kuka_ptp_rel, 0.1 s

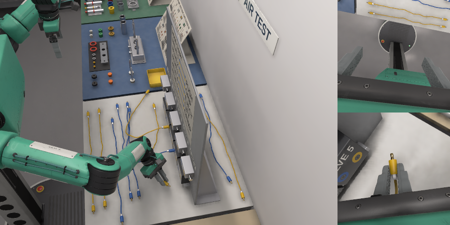R joints 81 25 -125 85 -131 70 -50, 659 -241 75, 40 -42 -82, -73 -69 0, 14. L joints 115 35 -66 125 130 -106 101, 328 114 603, 0 0 -100, 0 -100 0, 110. Torso joints 828. Base. Camera 540 -935 1355, 13 64 -76, 98 -19 0

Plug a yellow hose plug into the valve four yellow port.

R: PTP_REL {A1 0.60, A2 0.31, A3 -0.57, A4 1.84, A5 -1.57, A6 -0.96, A7 -1.23}
R: GRIP(0.0)
